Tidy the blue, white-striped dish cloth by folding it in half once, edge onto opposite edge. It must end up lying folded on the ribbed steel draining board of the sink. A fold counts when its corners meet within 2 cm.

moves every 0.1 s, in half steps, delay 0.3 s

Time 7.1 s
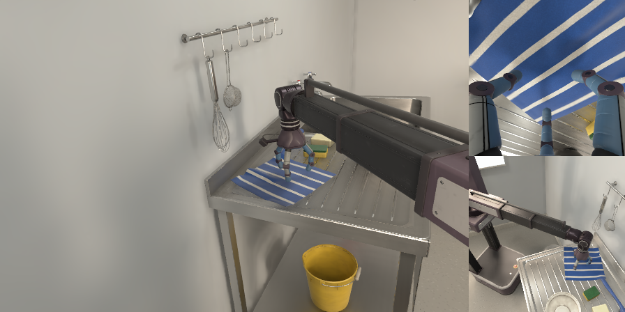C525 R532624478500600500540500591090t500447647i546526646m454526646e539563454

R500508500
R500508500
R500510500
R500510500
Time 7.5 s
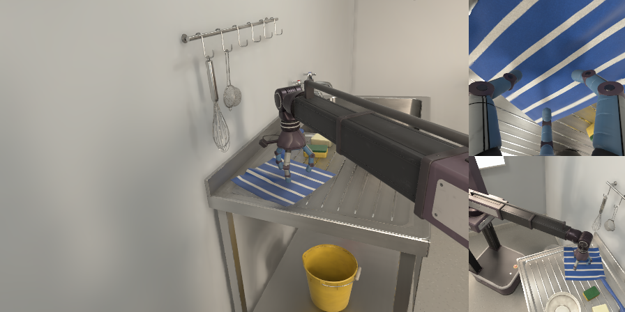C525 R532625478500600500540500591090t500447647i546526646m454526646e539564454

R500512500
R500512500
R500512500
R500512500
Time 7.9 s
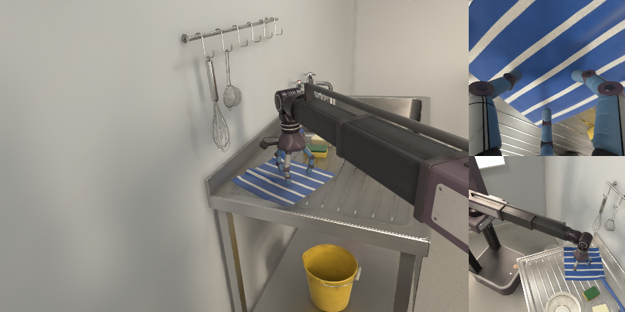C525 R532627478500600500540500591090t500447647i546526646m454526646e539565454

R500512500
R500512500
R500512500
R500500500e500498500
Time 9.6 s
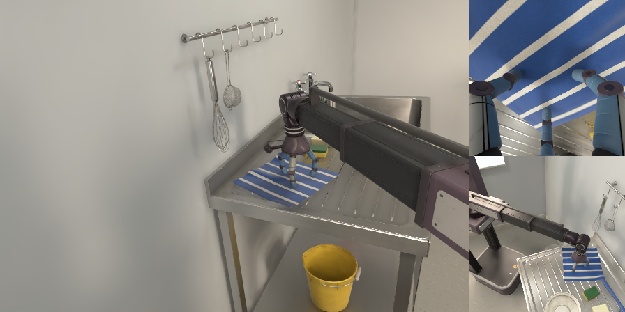C525 R536629476500600500536499593090t500447647i547527647m456526647e542568452

R572500473498478501500
R570500474498478501500i498500500m498501500
R566502475498480501500
R556502480500482500500
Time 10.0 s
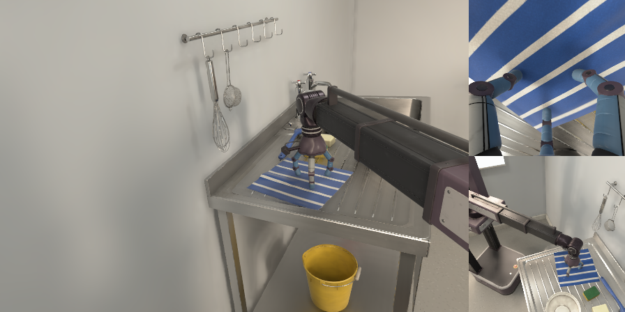C525 R550629472500600501522499598090t500447647i546526647m454526647e556568447

R540500485499488498500
R524500494
R510500497497498499500i499499500
hold
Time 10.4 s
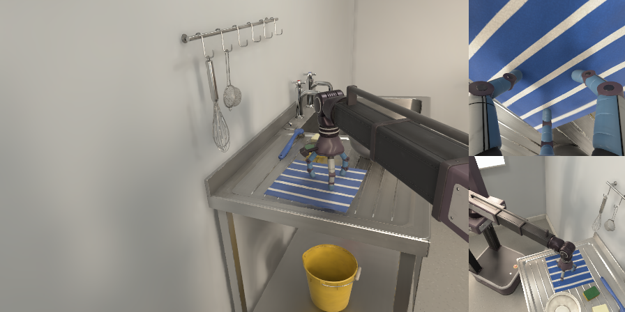C525 R560629468500600501512500599090t500447647i546527647m454527646e564568443

Rm500499500
hold
R500498500
R500486500m501499500e501486502
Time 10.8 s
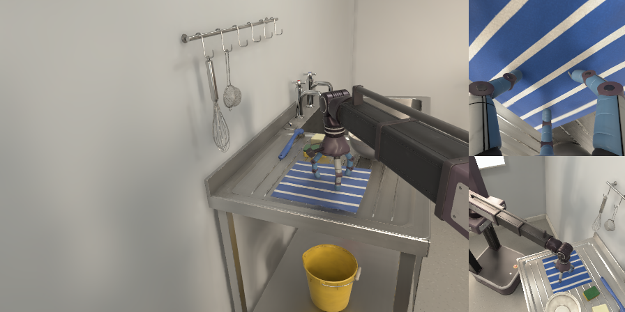C525 R563629467500600500509500600091t500447647i545527647m453527647e566568443

R501474502e501474502
R501468502i501500500m501500500e503468501
R500476500e502476499
R500488500
hold
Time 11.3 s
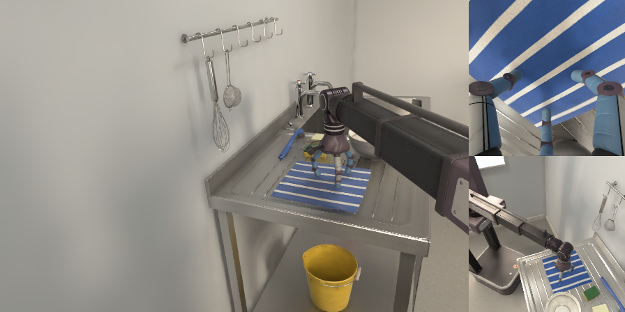C525 R563627467500600500509500600090t500447647i545526647m453526647e566566443

hold
R490500519500494500500t500504500i497498500m503498500
R478500542500488500500t500509500i492495500m508495500
R463500573500480500500t500512500i490494500m510494500
R453500593500474500500t500512500i490494500m511494500
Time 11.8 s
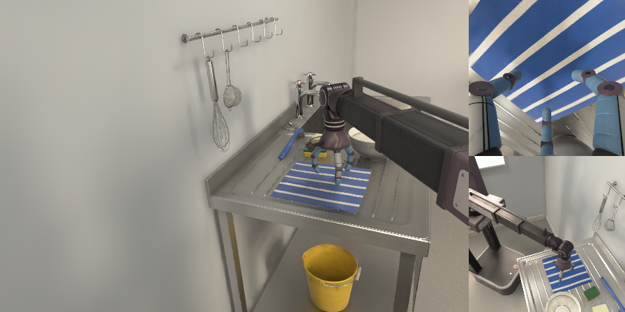C525 R563625467500600500509500600090t500447647i546526647m454527647e566563443

R448500604501470502500t500512500i489494500m511494500
R443500607501470502500t500510500i490494500m511494500
R443500607500470500500t500509498i489494497m511494497
R447500605500472500500t500501500i499499500m501499500
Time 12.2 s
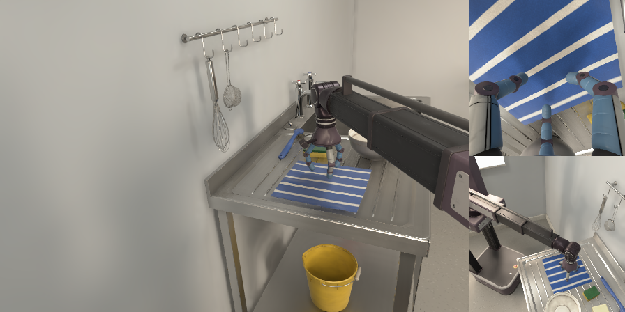C525 R558625478500600500499500600068t500459647i537521647m463521647e561563453

R455500592500476500500t500503499i496498499m504498499
R464500571501480502500t500514496i483491494m517490494
R478498542t500500501i500500501m500500501
hold
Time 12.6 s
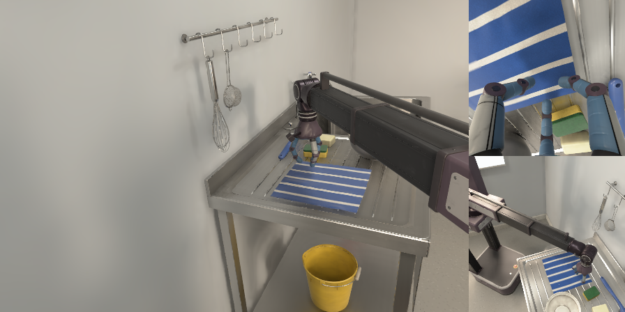C525 R546625498500600499479501598045t500469646i526515646m473515646e550563476

hold
R500500500
hold
R500502500
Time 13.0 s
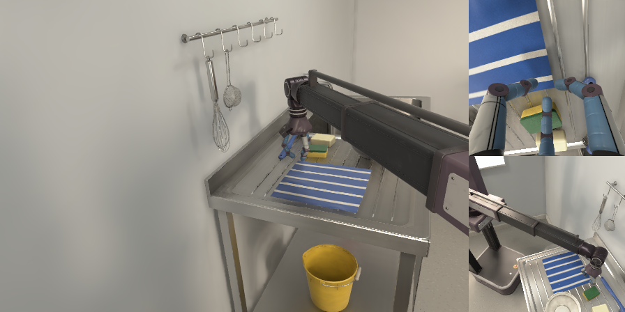C525 R542624506500600500472500596040t500471647i524514646m476514646e548563481

R500508500e497510499
R500520500e497520499
R500526500e497526499
R500522500e498522501
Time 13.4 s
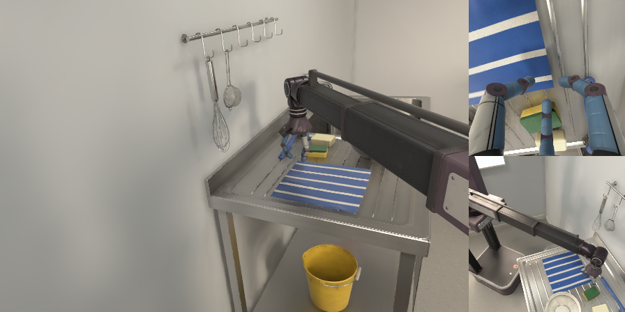C525 R542625506499600500472500596045t500470647i526515647m474515647e548563481

hold
hold
hold
hold
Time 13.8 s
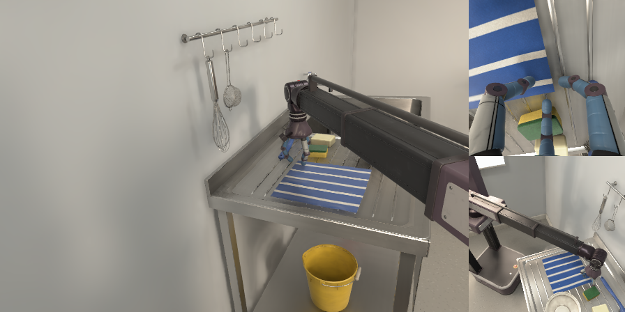C525 R542628506500600500472500596045t500470647i526515647m474515647e548567481

hold
R500504500
R500506500
R500508500
R500508500
R500506500
hold
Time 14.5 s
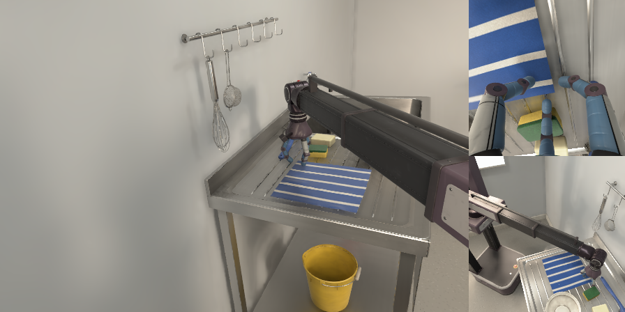C525 R542629506500600500472500596045t500470647i526515647m474515647e548567481

Rt500499500
hold
hold
hold
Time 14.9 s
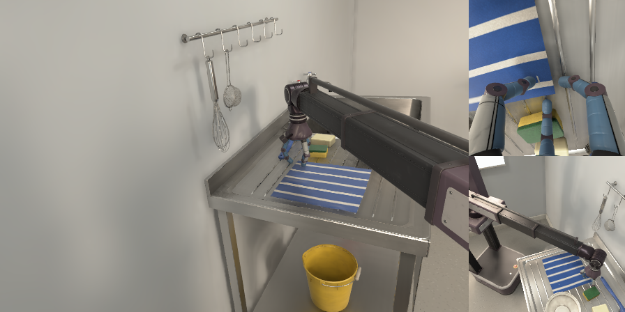C525 R542630505500600500472500596045t500470646i526515647m474516646e548568481

hold
Rt500499501
Rt500503500i496498500m503498500
R500502500t500504500m504497500
hold
R501502497t500503500i496498500m504498500
R502502495t500503501m503498501
R503502494t500503501i496498501m503498501
R502502495t500503501i497497501m503497501
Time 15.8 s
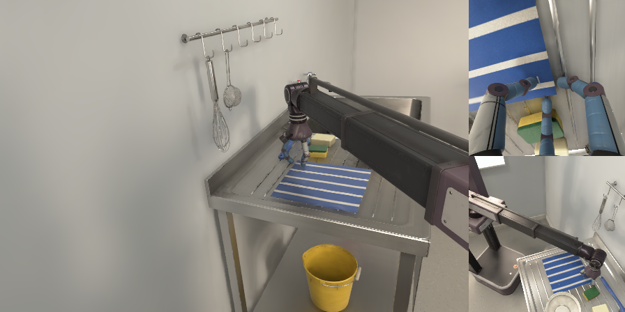C525 R542630505500600500472500596039t500474646i524514646m476514646e548568481

R502502495t500504500i496497500m503497500
R502502495t500504500i496497500m504496500
R503502494t500504501i496497500m504497500
R503502494t500503501i496497500m503497500
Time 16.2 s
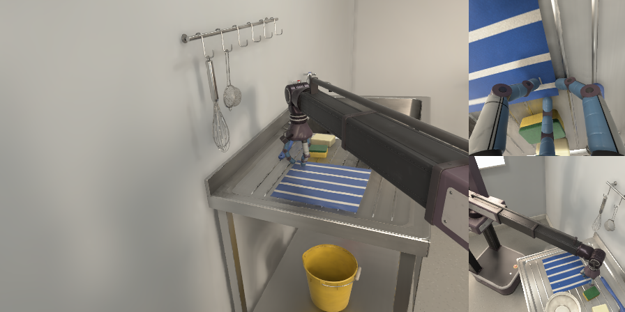C525 R543630504500600500472500596031t500478646i520512647m480513647e548568480

R503502494t500503501i497497500m503497500
R502502495t500503500i497497500m503497500
R502502495t500503501i497497501
R502502495t500503501i497498501m503498501
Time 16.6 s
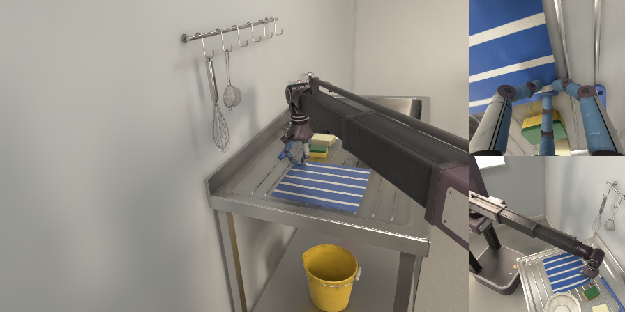C525 R543630503500600500472500596019t500484646i515510646m484510646e548568479

R502502495t500503501i497498500
R503502496t500503501i496497500m503498500
R501502497t500503501m504497500
Rt500503501i497497500
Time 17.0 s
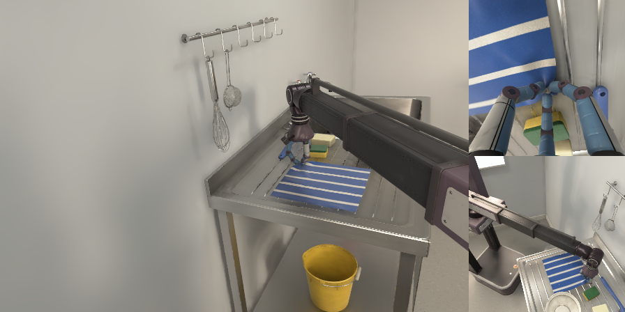C525 R543630502499600500472500596009t500490646i511507646m487508646e549568478

Rt500498500i496496500m504497500
Ri500498500m504496500
Rm505496499
Rm505497499
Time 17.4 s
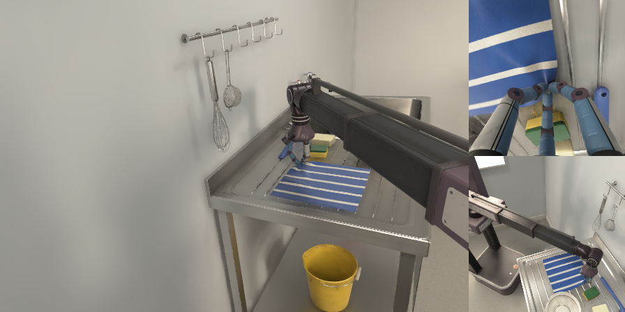C525 R544629501499600500472500596004t500494647i508507647m490507647e549568477

Rt500502499i495497498m504497498
R499502498501500497500t500508496i487493493m511493493
R498502497508500493500t500514492i481489487m518489487
R498500497516500489500t500516491i479488485m520488485
R497496495526500485500
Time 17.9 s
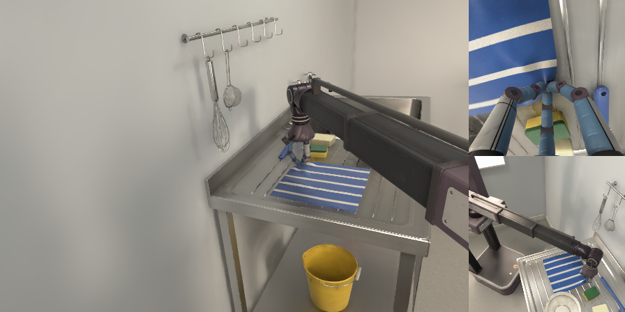C525 R544630502500600501472499596003t500491646i509505647m492505647e549568477

R496492493531502482500t500515492m520488486
R494486490537504480500
R490478487538506481500
R489472484539508483500
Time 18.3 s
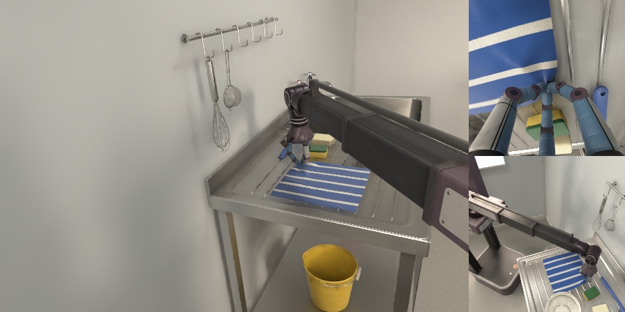C525 R544629501505600508472493596002t500492646i508505646m492505646e546568472

R487468480539510483500
R485466477538514486500
R482462471539516487500
R478460469538518490500
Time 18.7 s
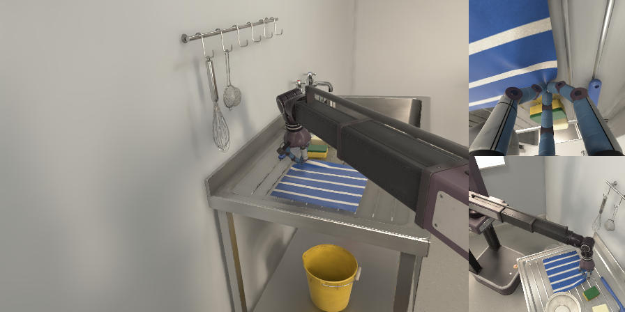C525 R543626500516594530473475593002t500492646i508505646m492505646e539568458

R476458465537518493500
R475458464537520497500
R473456460538520499500
R471456457538522502500
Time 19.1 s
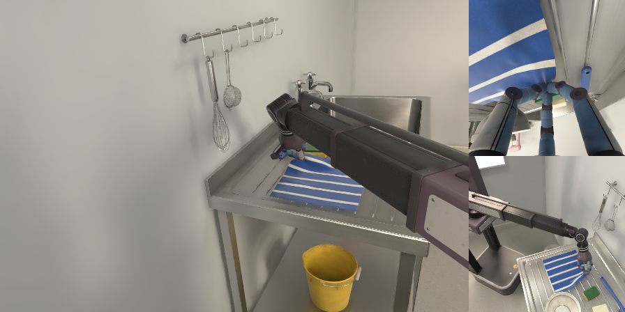C525 R540620496526584548479456587002t500492646i508505646m492505646e532568443

R467458454537522505500
R467460454534522508500
R467464454534520511500
R472472458526518510500
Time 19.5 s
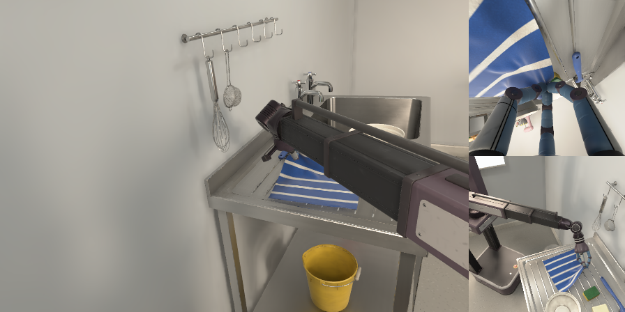C525 R536612489534571562489438577002t500492646i508505646m492505646e525568428

R478480469519514510500
R489490484
hold
hold
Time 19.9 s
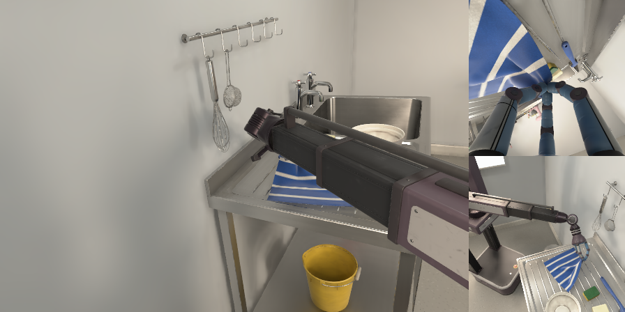C525 R530605481538560570502423564002t500492646i508505646m493505646e518568416

hold
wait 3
R496508493499504507500
R489518485497508515500
R483530473493514524500
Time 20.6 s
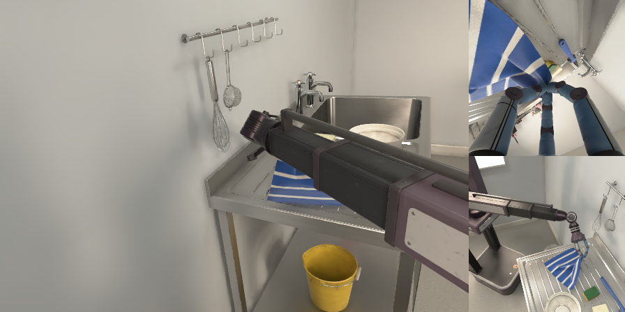C525 R529604479539558572506421561002t500492646i508505646m493505646e517568413

R478538469490518531500
R476544465487522535500
R478546464485524536500
R478546464483524535500
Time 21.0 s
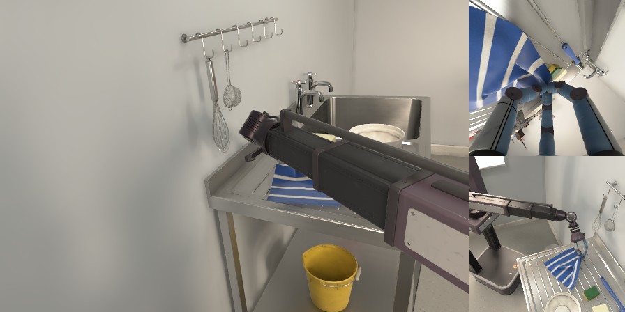C525 R527607476537563568517423562002t500492646i508504646m493505646e516568413

R479544466481524536500
R479542466480524534500
R478540469479526532500
R478538469476526532500
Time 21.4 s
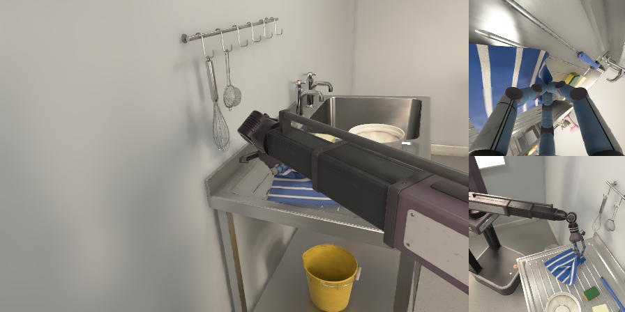C525 R523615470531576557541435564002t500492646i508504646m493505646e516568413

R479536471475526530500
R482532471474526528500
R483526473473524526500
R485520477476520523500
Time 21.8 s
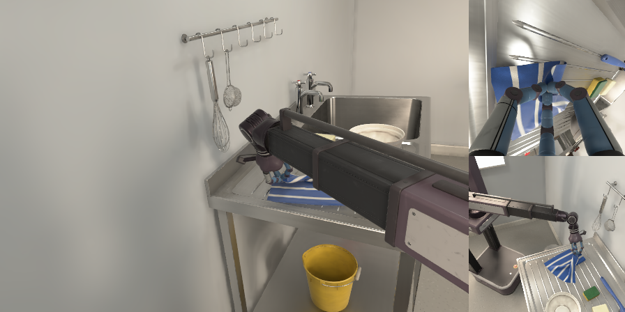C525 R519623464523588542562454564002t500492646i508504646m493505646e516568415

R488516482480516518500
R494510490487510510500
R497504495
R500500500498502501500
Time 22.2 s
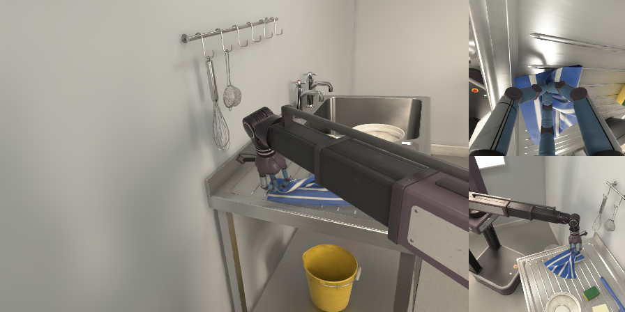C525 R516627458514596525576473560002t500492646i508504646m493505646e518568420

hold
R500500500
Ri480489486
Rt500509495i486492491m513492491
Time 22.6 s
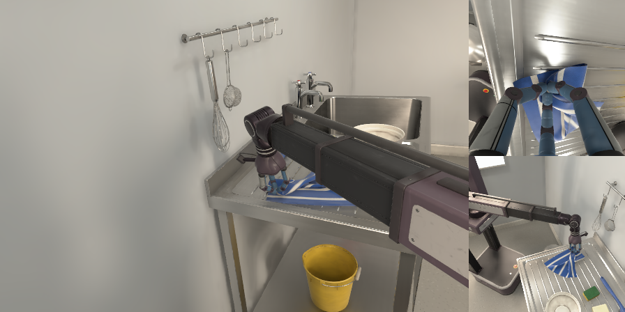C525 R515628457512597521579478558002t500492646i508504646m493505646e519568422

Rt500497498i499500497m500499497
Rt500489501i508505500m491504500
Rt500488501i510506500m490505500
Ri510506502m490505502
Rt500497500i505503501m496503501
Ri501501501m499501501
hold
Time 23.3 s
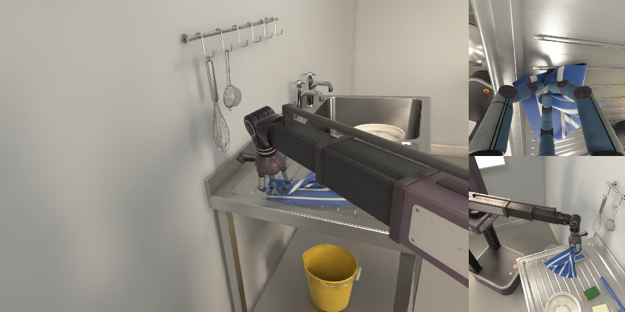C525 R515628457511597521579478558016t500483646i513508645m487508646e519568422

hold
R500500504507498512500
R498498508513496527500
R498496508513494539500
R494494506508494539500
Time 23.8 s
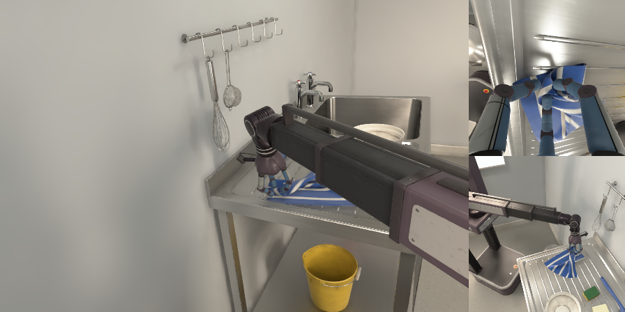C525 R515628458510597522579479558025t500480646i517510647m483510647e519568422

R491494500502496533500
R485494494498498526500
R481496486499498519500
R476496481501498513500
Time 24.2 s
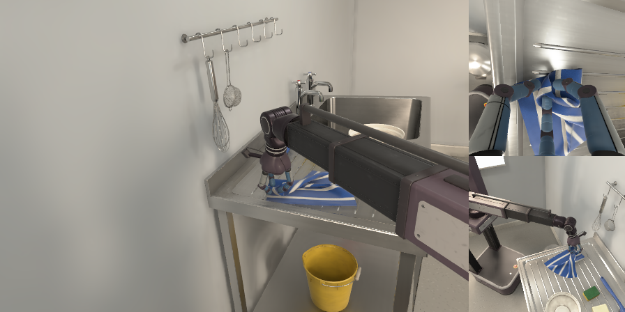C525 R514627459490596527580492559025t500480646i517510647m483510647e528568419

R472496479502498508500
R471494477502498508500
R474494478504500507500
R477492479506500506500
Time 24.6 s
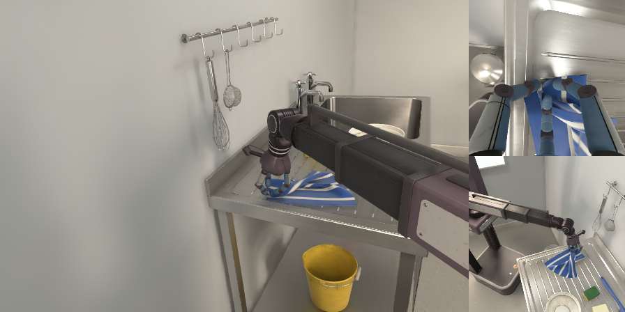C525 R510626456479594526580501560025t500480646i517510647m483510647e532568418

R478492480508500507500
R480492481508500507500
hold
R494496494
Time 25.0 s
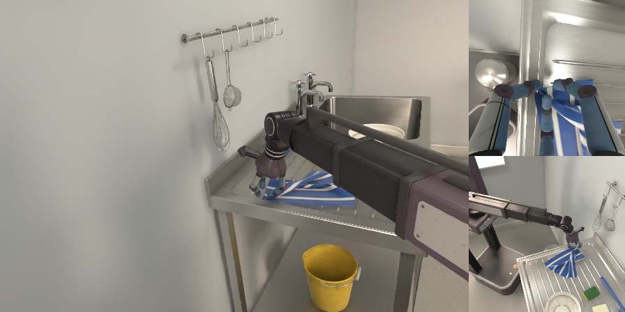C525 R505625453476593529580502560025t500480646i517510647m483510647e530568413

hold
R500500500
hold
R500498500
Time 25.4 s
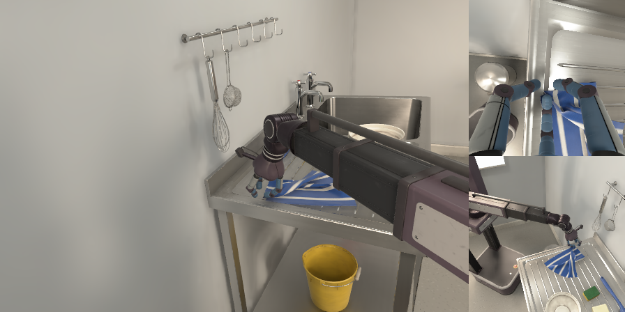C525 R503624451473591531580503561025t500480646i517510647m483510647e530568409

R500490500e501490502
R500474500e501474502
R500458500e502458499
R500448500e501450502
R500454500e501454502
R500470500e501472502
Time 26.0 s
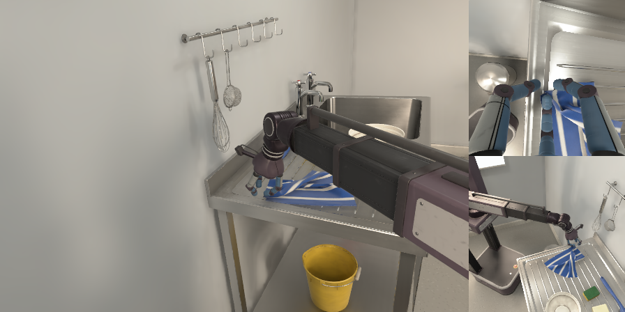C525 R503622451473591531580503561025t500480646i517510647m483510647e530567408

hold
hold
hold
R512504509500492496500t500495501i504502500m496502500
